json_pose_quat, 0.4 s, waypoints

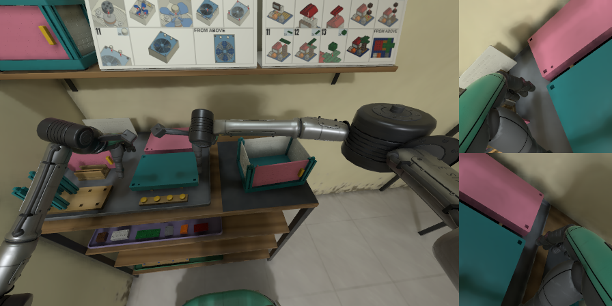R 544 42 887, 0 7 -100, 100 -4 0, 96, tips 15 -12 123, 21 104 125, 4 106 125, -12 107 121, -27 101 104. L 543 290 888, 0 7 -100, -100 -5 -1, 96, tips 15 12 123, 21 -106 124, 4 -106 125, -13 -107 122, -28 -104 102. Base. Head -6 36. Camera 149 -9 1282, 71 -9 -70, -11 -99 2
{"right": {"position": [0.544, 0.042, 0.887], "rotation": [0.025, -0.722, -0.691, -0.027], "gripper": 0.096, "thumb": [0.015, -0.012, 0.123], "index": [0.021, 0.104, 0.125], "middle": [0.004, 0.106, 0.125], "ring": [-0.012, 0.107, 0.121], "little": [-0.027, 0.101, 0.104]}, "left": {"position": [0.543, 0.290, 0.888], "rotation": [0.027, -0.723, 0.690, 0.025], "gripper": 0.096, "thumb": [0.015, 0.012, 0.123], "index": [0.021, -0.106, 0.124], "middle": [0.004, -0.106, 0.125], "ring": [-0.013, -0.107, 0.122], "little": [-0.028, -0.104, 0.102]}, "base": [0.000, 0.000, 0.000], "head": [-0.106, 0.628]}

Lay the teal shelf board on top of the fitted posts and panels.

{"right": {"position": [0.543, 0.042, 0.877], "rotation": [0.021, -0.721, -0.693, -0.021], "thumb": [0.016, -0.013, 0.123], "index": [0.021, 0.106, 0.125], "middle": [0.004, 0.106, 0.126], "little": [-0.028, 0.104, 0.102]}, "left": {"position": [0.543, 0.290, 0.878], "rotation": [0.022, -0.723, 0.690, 0.025]}, "base": [0.000, 0.000, 0.001]}
